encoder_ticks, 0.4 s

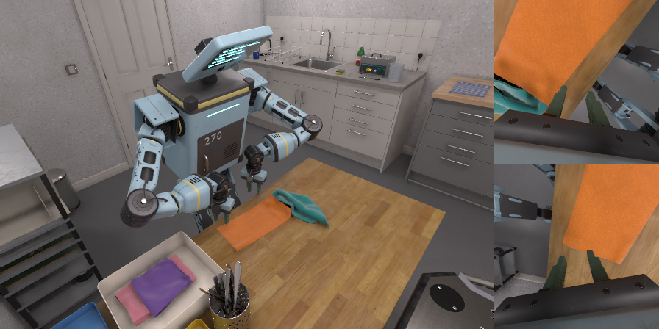R joints 76 46 -104 134 57 -79 -20, 235 -163 834, -8 2 -100, 92 40 -6, 39. L joints 80 23 -109 129 58 -83 40, 212 66 839, -4 1 -100, -95 -30 4, 37. Torso joints 492. Base. Camera 930 -661 1651, -61 58 -54, 71 70 -4
2914,2566,863,3567,2692,1152,1816,39,2958,2308,810,3519,2705,1101,2499,37,492,0,0,2048

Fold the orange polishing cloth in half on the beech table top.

2967,2573,859,3494,2768,1202,1541,46,2922,2204,855,3438,2716,1060,2662,42,492,0,0,2048
